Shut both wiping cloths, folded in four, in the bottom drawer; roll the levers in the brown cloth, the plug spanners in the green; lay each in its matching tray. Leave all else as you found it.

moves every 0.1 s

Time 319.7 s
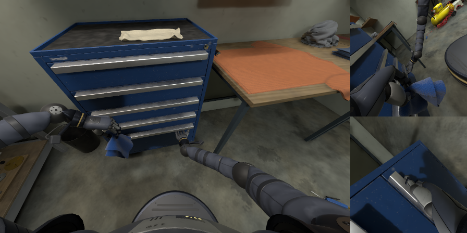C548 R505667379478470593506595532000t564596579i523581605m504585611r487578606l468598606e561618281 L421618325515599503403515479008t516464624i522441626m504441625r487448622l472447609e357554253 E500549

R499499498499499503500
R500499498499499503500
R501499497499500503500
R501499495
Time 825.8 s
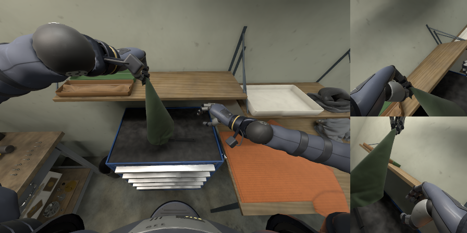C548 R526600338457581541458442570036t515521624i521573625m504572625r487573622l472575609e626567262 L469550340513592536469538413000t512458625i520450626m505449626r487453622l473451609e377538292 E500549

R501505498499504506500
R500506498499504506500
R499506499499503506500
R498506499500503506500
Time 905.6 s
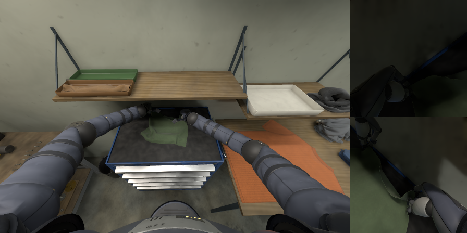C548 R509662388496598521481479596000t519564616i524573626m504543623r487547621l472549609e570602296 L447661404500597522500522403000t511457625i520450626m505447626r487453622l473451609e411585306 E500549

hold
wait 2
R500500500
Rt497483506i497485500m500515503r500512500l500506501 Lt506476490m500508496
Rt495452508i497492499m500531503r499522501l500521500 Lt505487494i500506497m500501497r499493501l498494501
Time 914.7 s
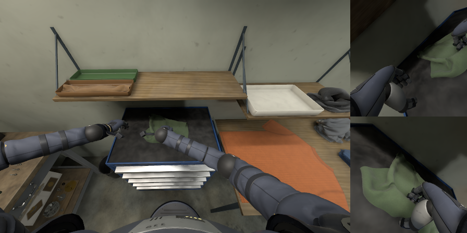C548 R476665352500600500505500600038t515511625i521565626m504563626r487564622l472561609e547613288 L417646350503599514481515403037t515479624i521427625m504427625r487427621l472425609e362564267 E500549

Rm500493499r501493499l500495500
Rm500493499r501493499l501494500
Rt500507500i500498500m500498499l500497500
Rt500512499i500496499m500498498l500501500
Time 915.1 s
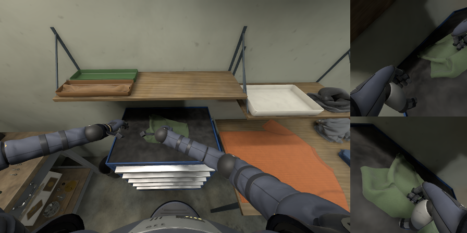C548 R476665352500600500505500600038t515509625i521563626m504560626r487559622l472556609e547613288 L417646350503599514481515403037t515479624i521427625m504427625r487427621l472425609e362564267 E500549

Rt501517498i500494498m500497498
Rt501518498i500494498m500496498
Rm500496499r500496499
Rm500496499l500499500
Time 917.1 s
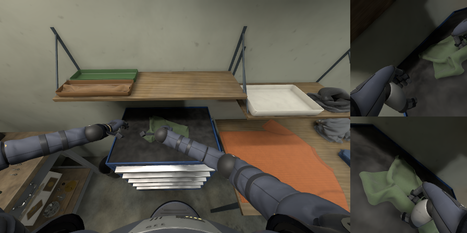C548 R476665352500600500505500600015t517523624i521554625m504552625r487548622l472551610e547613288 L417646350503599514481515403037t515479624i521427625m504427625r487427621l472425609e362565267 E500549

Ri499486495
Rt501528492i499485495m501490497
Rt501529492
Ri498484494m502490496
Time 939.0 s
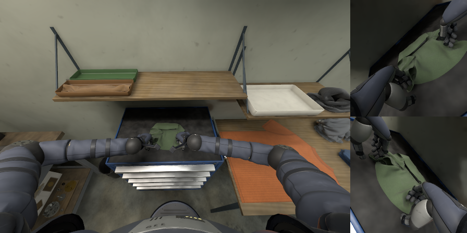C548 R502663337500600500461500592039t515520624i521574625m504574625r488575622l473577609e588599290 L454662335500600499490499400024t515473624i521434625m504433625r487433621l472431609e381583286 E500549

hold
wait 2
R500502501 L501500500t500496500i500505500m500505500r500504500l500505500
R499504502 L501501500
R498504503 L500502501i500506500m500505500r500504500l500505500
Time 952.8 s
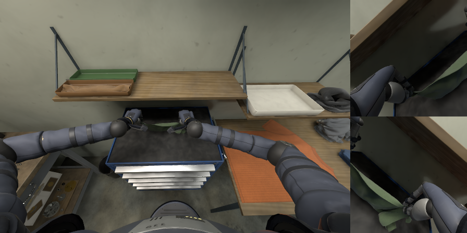C548 R504635362493593535483464592000t515538625i522550626m503548626r488547621l473549609e587596293 L443632362504593536489536407000t511459624i519452625m504450626r487453621l472451609e372572282 E500549

R501495512506502501500e498499502 L499496511506499499500e503501503
R501497511505502501500 L499497511505499499500
R500498509504502500500 L499497509504499500500
R500500507503502500500 L500499506503499500500
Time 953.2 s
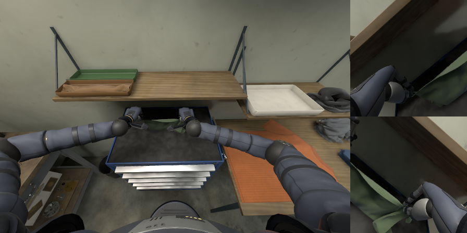C548 R504634367493591542486458590000t515538625i522550626m503548626r488547621l473549609e586596293 L443631367504591542491542410000t511459624i519453625m504450626r487453621l472451609e373573283 E500549

L500500503
R500500501501500500500 L500500501501500500500
hold
hold
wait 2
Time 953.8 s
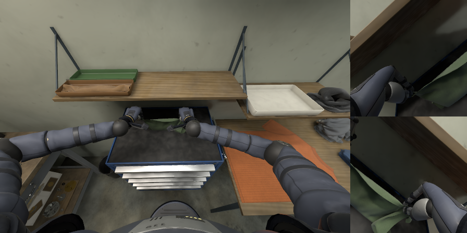C548 R504634368493590543486457589000t515538625i522550626m503548626r488547621l473549609e585597293 L443631367504590543491543410000t511459624i519453625m504450626r487453621l472451609e374574283 E500549

hold
hold
hold
hold
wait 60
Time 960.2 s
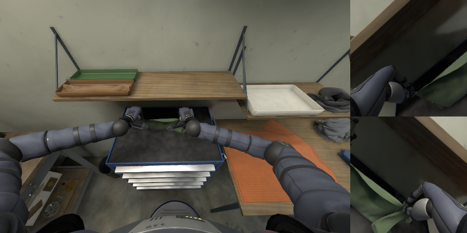C548 R504634368493590543486457589000t515538625i522550626m503548626r488547621l473549609e586597293 L443631367504590543491543410000t511459624i519453625m504450626r487453621l472451609e374574283 E500549

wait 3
R501500503501500501500 L501501503501500500500
R501502508502500501500 L501502508
R502504513503501500500 L501503512502500499500
R501505516503501500500 L501504516504500499500
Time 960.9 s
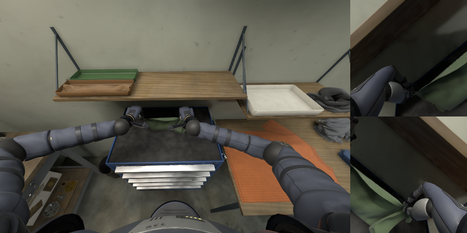C548 R504635371493589545487454588000t515538625i522550626m503548626r488547621l473549609e585598293 L443632371504589545491545411000t511459624i519453625m504450626r487453621l472451609e375575284 E500549

R501506517504501501500 L501507519504500499500
R502507518504502501500 L501508520504500499500
R502509517504502501500 L501509520504500500500
R502510517e491501503 L502510519503500500500
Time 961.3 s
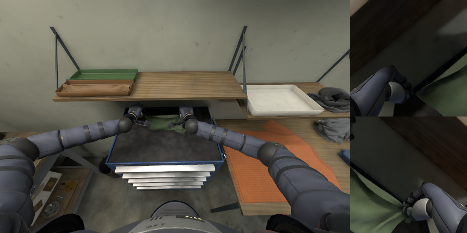C548 R505638379493586550489450586000t515538625i522550626m503548626r488547621l473549609e581600294 L444635379505587550491550414000t511459624i519453625m504450626r487453621l472451609e379579287 E500549

R501512517500501500500e490498506 L502512520501499500500
R501512518498501500500 L501512520498498500500
R501513517497501500500 L501514519497498500500
R500513516497501499500 L501515518497498500500e515502513
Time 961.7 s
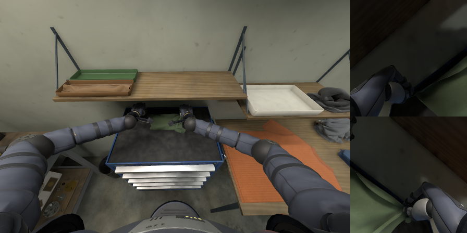C548 R505643386494587548490451587000t515538625i522550626m503548626r488547621l473549609e577599296 L444641388504587548493549413000t511459624i519453625m504450626r487453621l472451609e385582291 E500549

R501515515496501499500 L502516515496498500500
R501516514496501500500 L501516514496498500500
R502515512495500500500 L501517513496498501500
R501515511494500499500 L501518512494498501500
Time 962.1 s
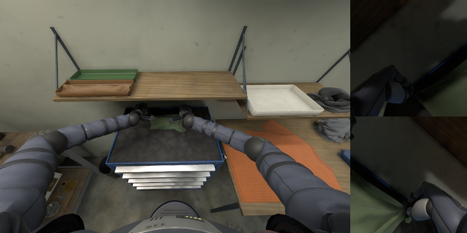C548 R506650392495590542491457590000t515538625i522550626m503548626r488547621l473549609e571599299 L445649394502590543495543410000t511459624i519453625m504450626r487453621l472451609e392584296 E500549

R500515510493500499500 L502517510493498500500
R500515508493500499500 L501517509493499500500
R500515507494500499500 L501516507493499500500
R500514506494500499500 L500514506494499501500
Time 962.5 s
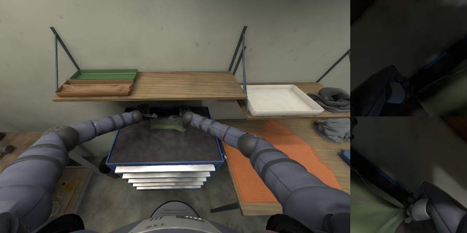C548 R506657396496594533490467594000t515538625i522550626m503548626r488547621l473549609e565597301 L445656398502594533497533406000t511459624i519452625m504450626r487453621l472451609e399584301 E500549

R499511503495500500500 L500512504495499501500
R501508502496500500500 L500509503496499500500
L500505501
hold
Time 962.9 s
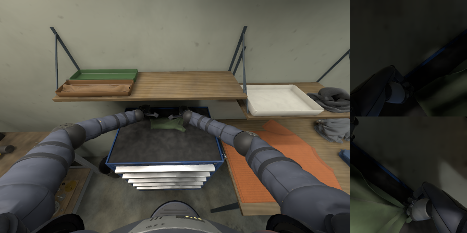C548 R506661397497596527490473596000t515538625i522550626m503548626r488547621l473549609e562596303 L445660399501596528498528404000t511459624i519452625m504450626r487453621l472451609e403584303 E500549

hold
hold
R500500500
hold
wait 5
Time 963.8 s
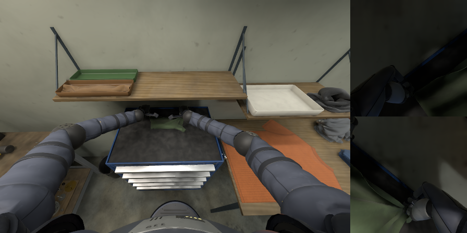C548 R506661397497596527490472596000t515538625i522550626m503548626r488547621l473549609e562596303 L445660399501596528498528404000t511459624i519452625m504450626r487453621l472451609e403584303 E500549

hold
hold
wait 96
R501502502499500500500 L500502502499500500500
R501503504498501499500 L500503505498499500500
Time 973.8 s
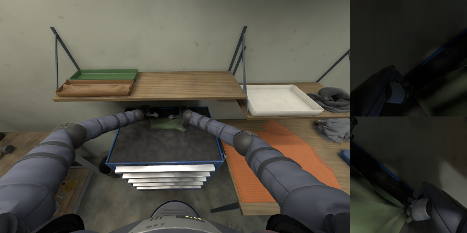C548 R506662397497596526490473596000t515538625i522550626m503548626r488547621l473549609e561596303 L445661400501596527498527404000t511459624i519452625m504450626r487453621l472451609e404584304 E500549

R501503505 L500504506498499500500e510495507
R500502505498500499500 L499503506498500501500e509495506
R501502504 L499501504e505498503
hold
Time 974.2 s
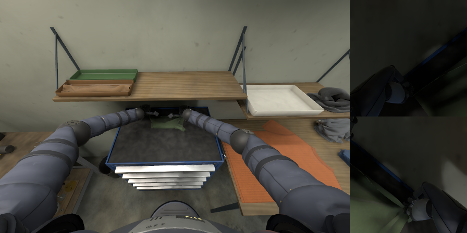C548 R506663399498597524490476597000t515538625i522550626m503548626r488547621l473549609e558595304 L445662401500597525498525403000t511459624i519452625m504450626r487453621l472451609e407583305 E500549

R500500499 L500500499
hold
hold
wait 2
Rt503521491i498490495m501497497r499504501l498504501 Lt506482492i501508497m500504497r500495501l499496501
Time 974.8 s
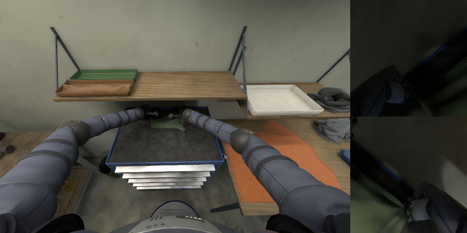C548 R506662399498597524490476596000t515538625i522550626m503548626r488547621l473549609e558595304 L445662401500597525498525403000t511459624i519452625m504450626r487453621l472451609e407583305 E500549

Rt501502497i500506500m500511500r499514502l497513501 Lt505501498i502490502m500489500r499483502l498486501
Rt501486499i500519500m501518500r500526502l499523500 Lt504517500i501479501m500481499r500476501l499480501
Rt500481500i500518500m501522501r500519500 Lt504521500i500475500m501479499r500482500l501480499
Rt500481501i500517499m501516500r501509498 Lt501519501i499481498m500487499r501493498
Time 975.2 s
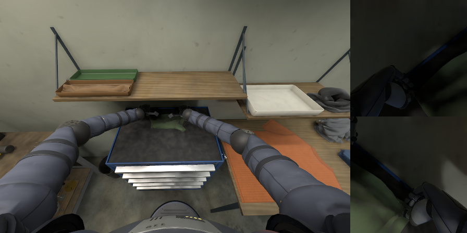C548 R506662399498597524490476596022t515528624i521566626m504566626r487569623l471570610e558595304 L445662401500597525498525403022t515471624i521436626m504433625r487432623l471432610e407583306 E500549

Rt500492500i500508499m501508499r501504498l502506499 Lt500509500i500491499m500494500r501495499l501493499
Rt500498500i500503500m500502499 Lt500502500
Rl501502500
hold
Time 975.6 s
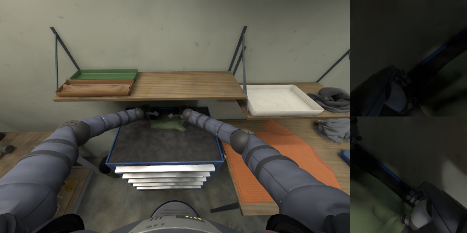C548 R506662399498597524490476596038t515520624i521573626m504573625r488573621l473576609e558595304 L445662401500597525498525403038t515480624i521427625m504427625r488427622l472425609e407583305 E500549

hold
R501494501502500501500
R502487502504500501500e511497501
R505482499506499501500e519496500 L501496500501500500500
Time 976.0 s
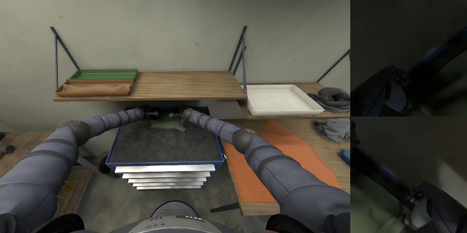C548 R507659399497596528490472595038t515521624i521573626m504573625r488573621l473576609e560594304 L445662401500597525498525403038t515479624i521427625m504427625r488427622l472425609e407583305 E500549

R509480495506498501500 L501491501504500499500
R517482487504498501500 L501485501506500499500
R524486480502498500500 L502483498507500500500
R527490475501497500500 L509482493506500500500
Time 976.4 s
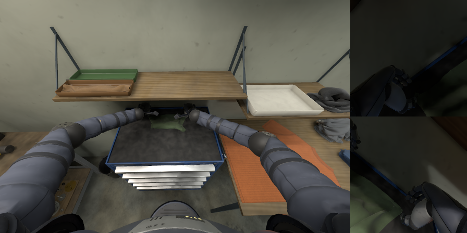C548 R515652393496594534487466593038t515521624i521573626m504573625r488573621l473576609e575594301 L446656401500594533499533406038t515479624i521427625m504427625r488427622l472425609e403583304 E500549

R526492474499496500500 L518486486504500500500
R526494473497496500500 L522490482503500500500
R526496473495496499500 L523493480e497501498
R525496473494495499500 L523496480498500500500e501498502
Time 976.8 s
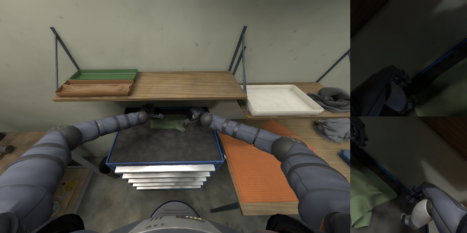C548 R524649383495595530483469594038t515521624i521573626m504573625r488573621l473575609e591591294 L454652395501593536499536407038t515479624i521427625m504427625r488427622l472425609e400584302 E500549

R524494473494495499500 L525498481495500500500e505496505
R523495472494496499500 L526500481492499500500
R523496471494496498500e527481487 L526500481491499500500
R521498472494496498500 L526499482491500500500
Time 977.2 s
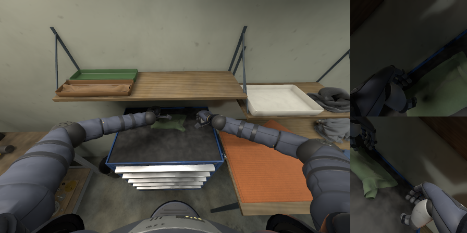C548 R536647369495598521475479594038t515521624i521573626m504573625r488573621l473575609e604584288 L466651385500597526500526403038t515479624i521427625m504427625r488427622l472425609e403582304 E500549

R518499474494496499500 L525498483491500500500
R514499479495497500500 L524499485491500500500
R510499484497498500500 L521499487492499500500
R506499491498498499500 L518499489494499500500
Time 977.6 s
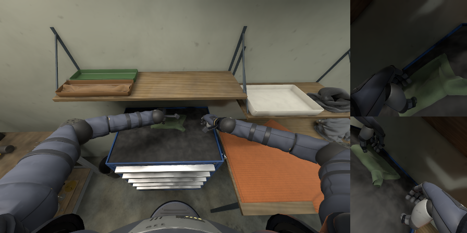C548 R541647360495599515471484594038t515521624i521573626m504573625r488573621l473575609e611580282 L476651378500599514501514401038t515479624i521427625m504427625r488427622l472425609e409582307 E500549

R502500497 L513499491495500500500
R500499500500500500500 L507499495
R499500500 L502499499499500500500
R499500500
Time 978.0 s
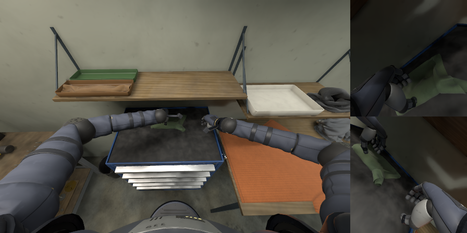C548 R542647360495599515471485594038t515521624i521573626m504573625r488573621l473575609e612579282 L479651376500599510501510401038t515479624i521427625m504427625r488427622l472425609e411582308 E500549

hold
hold
L500503500499500500500t500503500i500497500m500497500r500497500l500497500e502497502
L500506501t500511500i500489500m500489500r500488500l500488500
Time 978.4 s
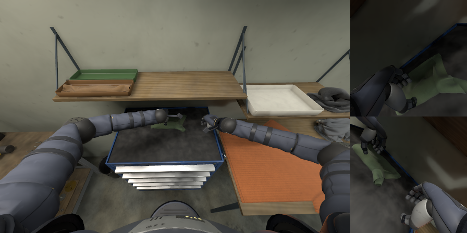C548 R541647360495599515471485594038t515521624i521573626m504573625r488573621l473575609e612579282 L479652377500600509501509400041t515481624i521425625m504425625r488425622l472423610e411581308 E500549

L500509502498500500500t500514500i500487500m500487500r500487500l501489500
L500513501497501500500r500490500
L501514501496501500500l501498500
L501513501496501500500l500497500
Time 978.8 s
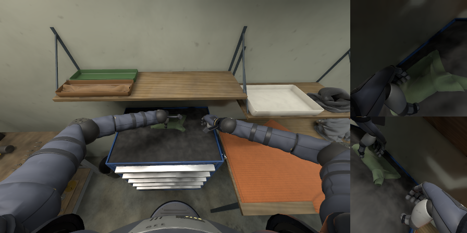C548 R541647360495599515471485594038t515521624i521573626m504573625r488573621l473575609e612579282 L479657377500600505500505400065t515493624i521414625m504413625r488413622l473412610e414583308 E500549

L501510501
L501507501499500500500
L500504500499500500500
hold
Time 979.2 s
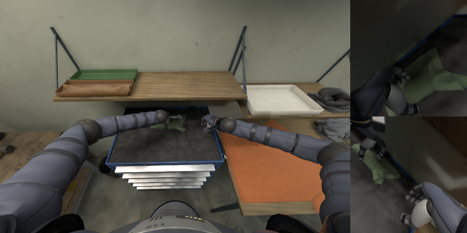C548 R541647360495599515471485594038t515521624i521573626m504573625r488573621l473575609e612579282 L479660377500600502499502400065t515494624i521413625m504413625r488413622l473412610e416584308 E500549

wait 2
L500500500
L500502500
L500504500
L500504500
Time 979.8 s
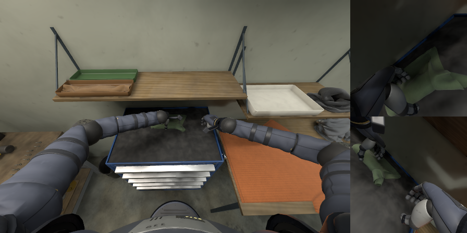C548 R541647360495599515471485594038t515521624i521573626m504573625r488573621l473575609e612579282 L479661377500600502499502400065t515494624i521413625m504413625r488413622l473412610e416584308 E500549

L500504500
L500505500
L500505499
L500505499
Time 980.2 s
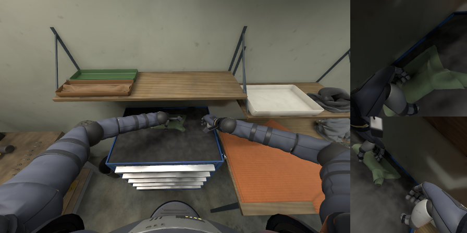C548 R541647360495599515471485594038t515521624i521573626m504573625r488573621l473575609e612579282 L479663377500600502499502400065t515494624i521413625m504413625r488413622l473412610e417586308 E500549

L500505500
L500504500
L500504500
L500505500
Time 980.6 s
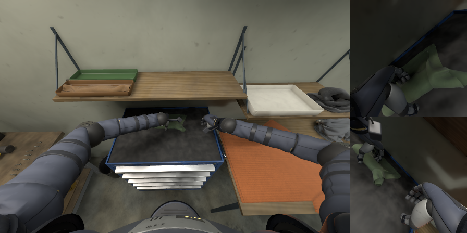C548 R541647360495599515471485594038t515521624i521573626m504573625r488573621l473575609e612579282 L479664377500600502499502400065t515494624i521413625m504413625r488413622l473412610e417587307 E500549

L500505500
hold
L500500500
L500500500t500499501m500499500
